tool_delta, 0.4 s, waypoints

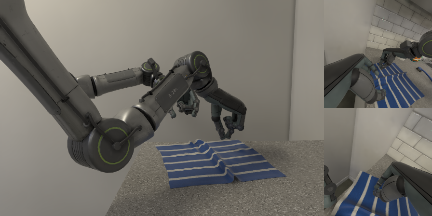R 184 258 812, -2 99 16, 99 0 11, 0, tips 17 47 148, 20 64 150, 8 51 87, -12 48 77, -25 47 70. L 62 204 890, 0 62 -79, -100 0 1, 30, tips 18 -22 148, 18 -89 149, 7 -52 88, -12 -48 79, -25 -46 71. Camera 309, -1 20 98, 100 5 0

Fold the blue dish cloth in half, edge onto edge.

R484450511501507499500t500495500i499505500m500500502r500500501l501500501 L500500500500500500501t500500500i500500500m500500500r500500500l500500501
